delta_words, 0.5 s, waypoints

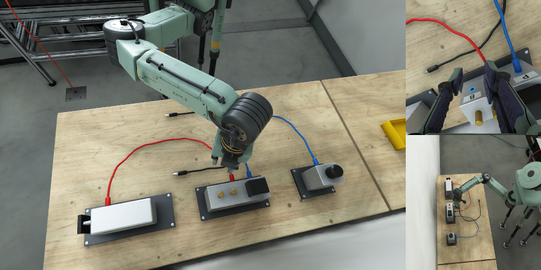R 99 557 180, 0 100 0, 97 0 -24, 35. Camera 675, 7 90 42, 100 -7 0

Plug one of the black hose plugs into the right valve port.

R left 76 down 22 near 1 cw 55
